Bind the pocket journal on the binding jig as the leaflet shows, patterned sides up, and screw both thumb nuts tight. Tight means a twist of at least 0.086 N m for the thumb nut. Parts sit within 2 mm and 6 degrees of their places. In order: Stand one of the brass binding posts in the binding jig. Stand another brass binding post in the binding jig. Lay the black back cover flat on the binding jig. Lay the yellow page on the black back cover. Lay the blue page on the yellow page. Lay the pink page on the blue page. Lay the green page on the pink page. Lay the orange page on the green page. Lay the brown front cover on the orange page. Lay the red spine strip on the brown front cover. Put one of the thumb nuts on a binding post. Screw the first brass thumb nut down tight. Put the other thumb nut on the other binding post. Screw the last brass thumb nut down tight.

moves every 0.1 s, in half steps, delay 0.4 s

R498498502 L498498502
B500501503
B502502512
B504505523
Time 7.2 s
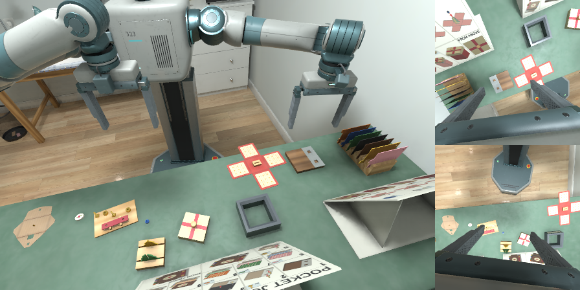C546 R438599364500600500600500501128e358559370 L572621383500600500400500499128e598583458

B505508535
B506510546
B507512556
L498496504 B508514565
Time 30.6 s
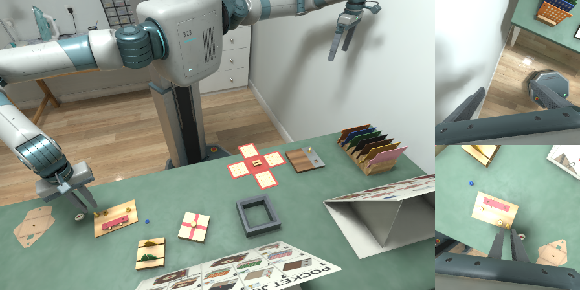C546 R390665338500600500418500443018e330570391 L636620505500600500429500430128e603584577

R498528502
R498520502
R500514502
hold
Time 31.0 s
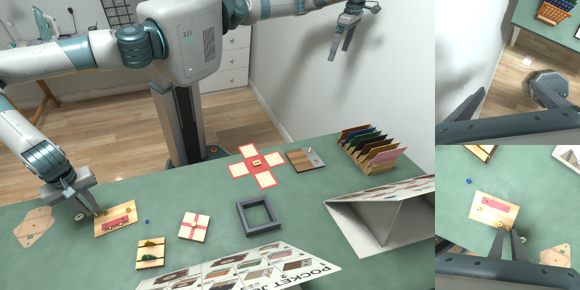C546 R390670338499600500419500442018e331570389 L636620505500600500429500430128e603584577

hold
hold
R498500502500500498482
hold
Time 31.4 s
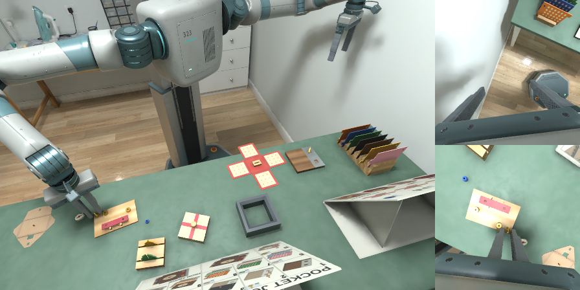C546 R390673338499600500419500442018e332570388 L636620505500600500429500430128e603584577

hold
hold
hold
R500498500
hold
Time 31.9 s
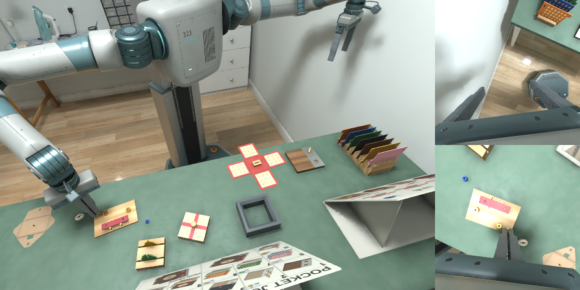C546 R390674338500600500419500442003e332570388 L636620505500600500429500430128e603584577

hold
R498488502
R500476502
R510454506e496502510
R524434510e498502508
R550418514e502500496
R570412520e512504478
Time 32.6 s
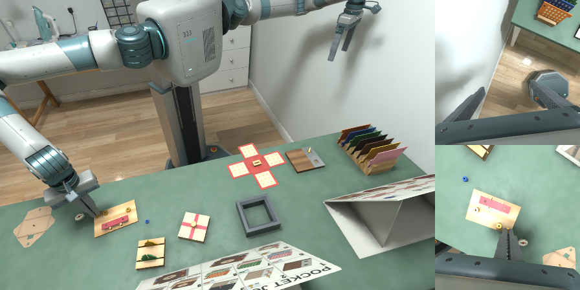C546 R390673338500600500419500442003e331570389 L636620505500600500429500430128e603584577

R592418522500502500500
R606428520
R620450514
R630470507
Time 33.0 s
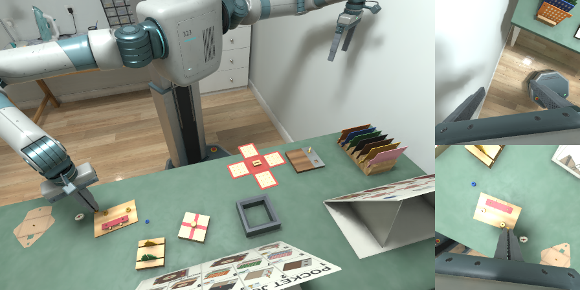C546 R395662339500600500418500442003e331570389 L636620505500600500429500430128e603584577

R638488503502502500500
R644496501
R644498501
R644498501 L498498502
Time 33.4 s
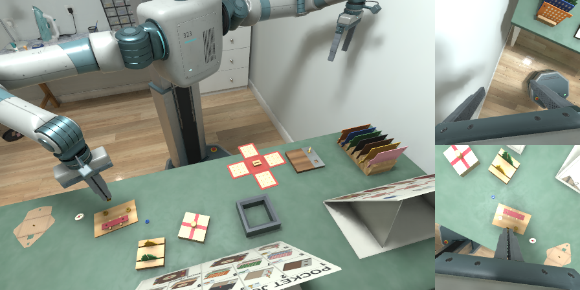C546 R412651342500600499418500443003e338571376 L636620505500600500429500430128e603584576

R642498503500502498500e624514389
R640498505e630508399
R640498507
R640498507498502500500
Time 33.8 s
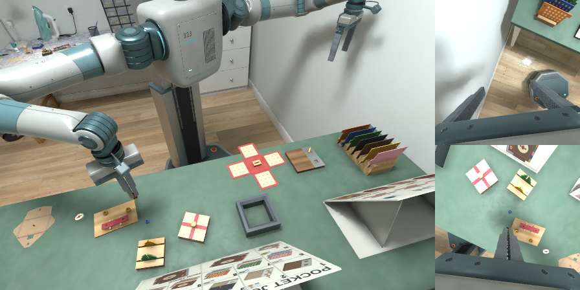C546 R435651342500600500418500443003e355575356 L636620505500600500429500430128e603584576

R640498511
R640498513
R640498517500502498500e650508447
R640498521e648504455 Le502504496
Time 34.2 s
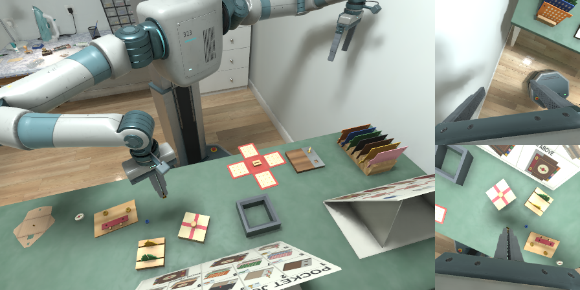C546 R458651342500600501417500444003e377576340 L636620505500600500429500430128e603583577

R638498525500502498500
R638498527
R638498531498502498500
R636498537
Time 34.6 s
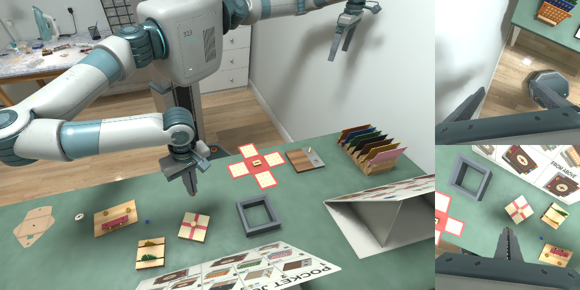C546 R481651344499600500416499445003e401578330 L636620505500600500429500430128e603583577

R634498543498502498500
R632498547500502498500e642500507
R630498551500502498500
R628498557500502498500
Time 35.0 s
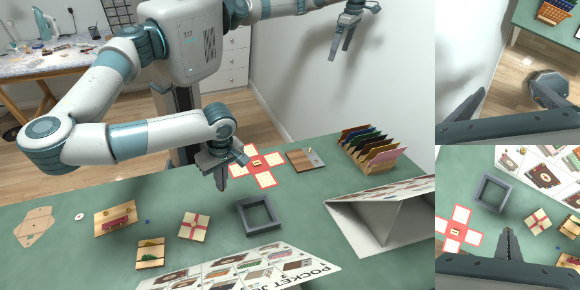C546 R504651348499600500416499446003e425579327 L637620505500600500429500430128e603583577

R626498563
R624498569500502498500
R622498572500504498500
R620498576
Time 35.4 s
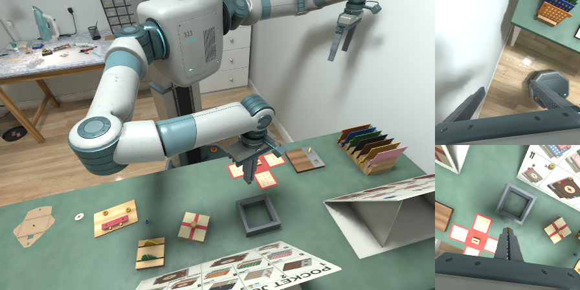C546 R526651356499600500415499447003e449579328 L637620505500600500429500430128e603583577

R618498580
R616500582498502498500
R612500582
R610504580500502498500
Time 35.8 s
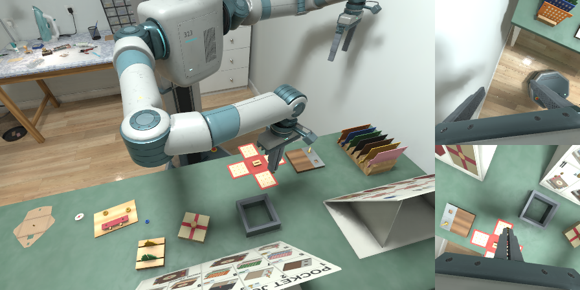C546 R546651367499600500414499448003e471580335 L637620505500600500429500430128e603583577

R606514570500502498500
R602528558500502498500
R596544544
R590554532
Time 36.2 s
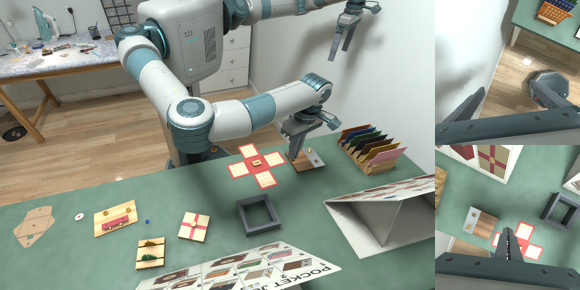C546 R566651380499600500414499449003e491581346 L637620505500600500429500430128e603583577

R574556522498502498500
R556554514
R534548508
R516542504
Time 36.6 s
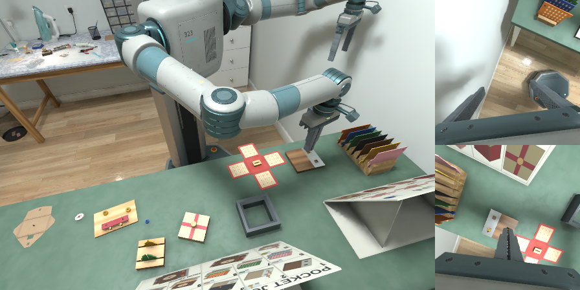C546 R582656389499600500413499450003e505584359 L637620505500600500429500430128e603583577

R504532500
R500522500500500498500
R498512500
hold
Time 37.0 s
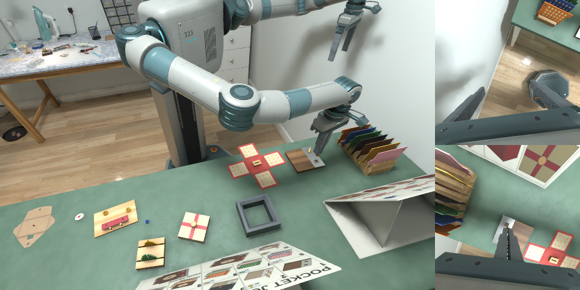C546 R592665392499600500413499451003e511589367 L637620505500600500429500430128e603583577

hold
hold
hold
hold
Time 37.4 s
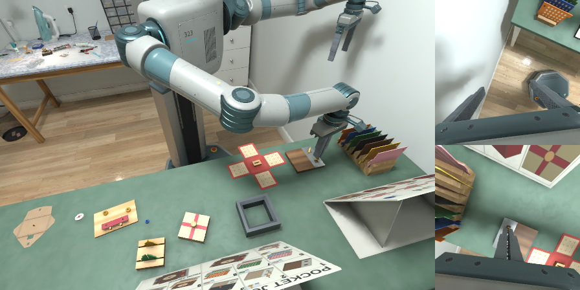C546 R592669392500600500413499451003e511591368 L636620505500600500429500430128e603583577

R496498500
R494498500
hold
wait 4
R498500498
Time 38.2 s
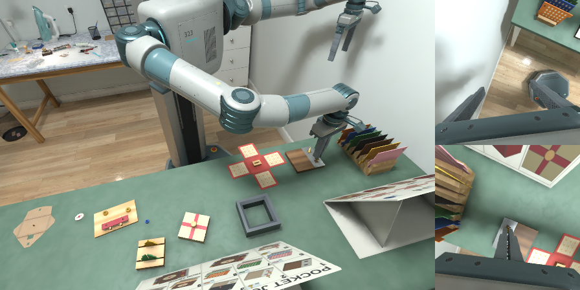C546 R592669392500600500413499451003e511591367 L637620505500600500429500430128e603583577

R498504498
R496508498
R496512498
R496512500
R498512500
R498510500
R498508500
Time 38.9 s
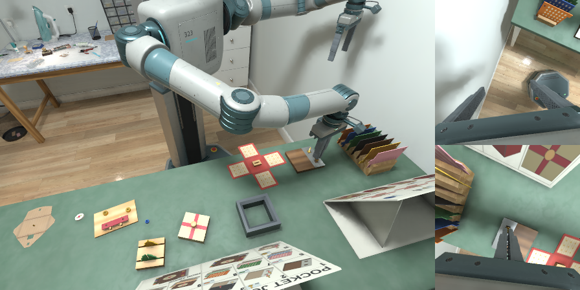C546 R592670392499600500413499451003e511592367 L637620505500600500429500430128e603583577

hold
hold
hold
hold
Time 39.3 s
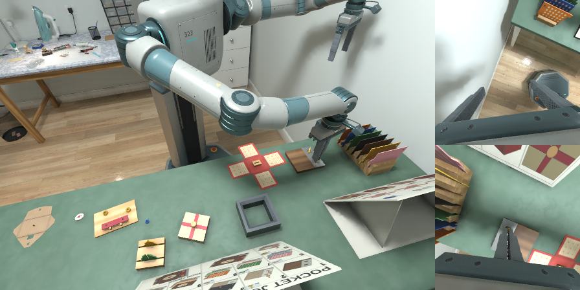C546 R592672392500600500413499451003e511593368 L637620505500600500429500430128e603583577

R496500500500500500515 L498502484496502498500
L498506466490504494500e502496498
R496492500 L500516434480510488500
R496476500 L502522406472512484500
R490450496 L502526384464516480500
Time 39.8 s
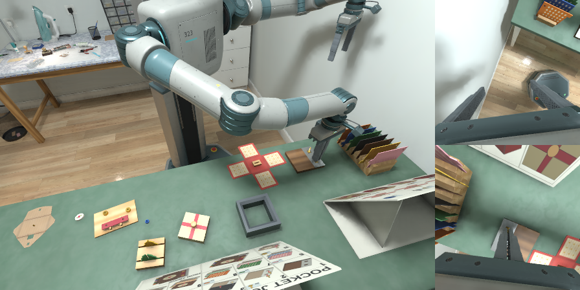C546 R592672392500600500413500451003e511593368 L637620505500600500429500430128e603583577

R480428490 L503530372462518478500
R464408480 L503528366460518478500
R446398472 L503528364458518478500e506554474
R434390464500498500500 L503526364458518478500e504560474
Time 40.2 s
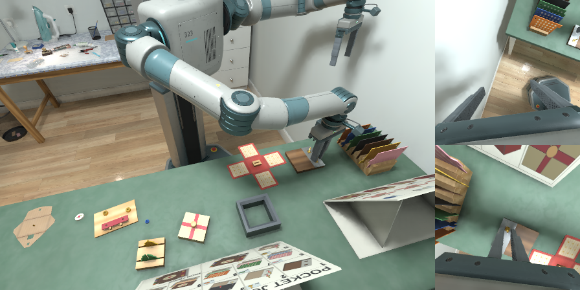C546 R592670392500600500413499451018e511592367 L637624492507599487425496434128e604584576

R426386460 L503528364458518476500
R424384460 L503528366458518476500
R424384460 L503526366458518476500
R422388458 L501526366458518476500
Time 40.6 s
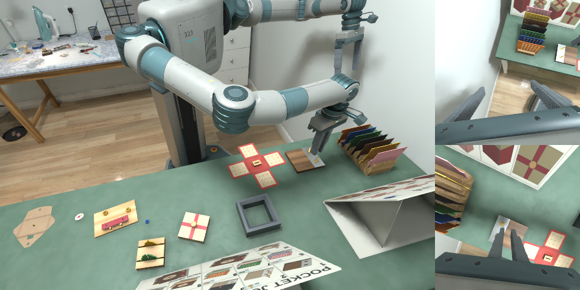C546 R585655388500600499413500451018e505583358 L638629470516592465418493444128e605591572

R418392456 L501524368458518476500
R408404450500498502500 L499524368458518476500
R398418446 L499524370460518476500
R390432440 L499522368460518476500
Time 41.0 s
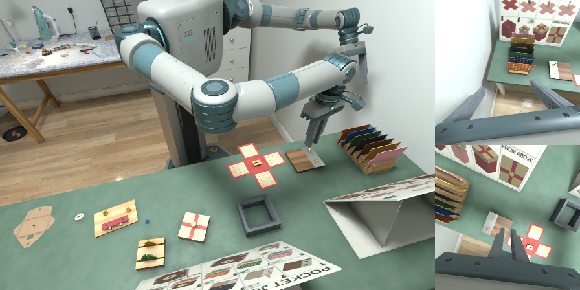C546 R573636381501600499413500450018e494572349 L639634449522579443412492454128e605602567

R384440436e394464450 L499524372460518478500
R380444436e390470454 L498524380462516478500
R380446434500498502500 L498526392466512482500
R378452436 L500528418476508486500
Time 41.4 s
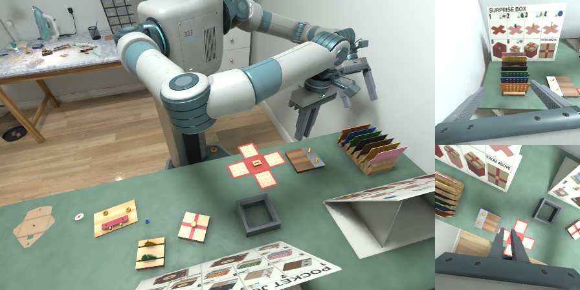C546 R558622372501600499414500449018e480565340 L640638427524562425406495465128e604616558

R378462434 L502530442484506490500
R376478433 L502526466492502494500
R376492431500498502500 L500520480
R374504431
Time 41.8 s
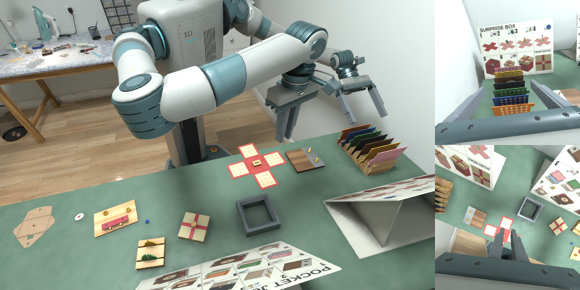C546 R540614362501600498414500449018e461560332 L640643409523544413404499474128e601629548

R372510429
R372512429
R374512431500498502500e370514501
R374512431
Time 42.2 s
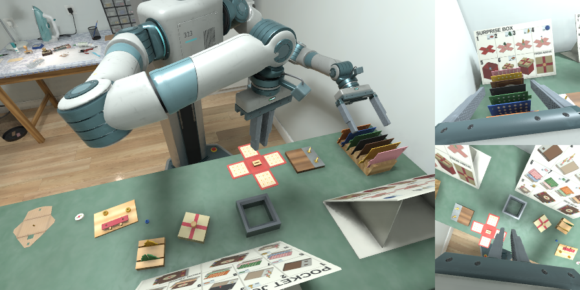C546 R520611351500600498415499448018e440561328 L640646405523541412403500475128e599633544

R376512431
R376512433
R384512438
R404508450
